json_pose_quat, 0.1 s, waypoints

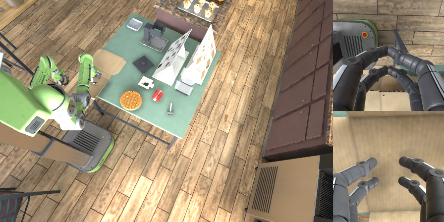R 475 21 788, -1 0 -100, -100 -1 1, 33, tips 18 -24 147, 18 24 147, -18 24 146, -18 -24 146. L 332 208 796, 0 0 -100, 100 0 0, 0, tips 18 3 146, 18 -6 146, -18 -5 146, -18 4 146. Base. Camera -22 -723 2064, 38 7 -92, 43 -89 11
{"right": {"position": [0.475, 0.021, 0.788], "rotation": [0.001, 0.711, -0.704, -0.003], "gripper": 0.033, "thumb": [0.018, -0.024, 0.147], "index": [0.018, 0.024, 0.147], "middle": [-0.018, 0.024, 0.146], "ring": [-0.018, -0.024, 0.146]}, "left": {"position": [0.332, 0.208, 0.796], "rotation": [0.001, 0.706, 0.708, 0.000], "gripper": 0.000, "thumb": [0.018, 0.003, 0.146], "index": [0.018, -0.006, 0.146], "middle": [-0.018, -0.005, 0.146], "ring": [-0.018, 0.004, 0.146]}, "base": [0.000, 0.000, 0.000]}

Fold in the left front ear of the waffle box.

{"right": {"position": [0.476, 0.021, 0.786], "rotation": [0.000, 0.710, -0.704, -0.002], "thumb": [0.018, -0.025, 0.147], "index": [0.018, 0.025, 0.147], "middle": [-0.018, 0.025, 0.147], "ring": [-0.018, -0.025, 0.147]}, "left": {"position": [0.331, 0.208, 0.795], "rotation": [0.001, 0.711, 0.703, 0.000], "thumb": [0.018, -0.021, 0.129], "index": [0.018, 0.030, 0.121], "middle": [-0.018, 0.030, 0.121], "ring": [-0.018, -0.032, 0.120]}}
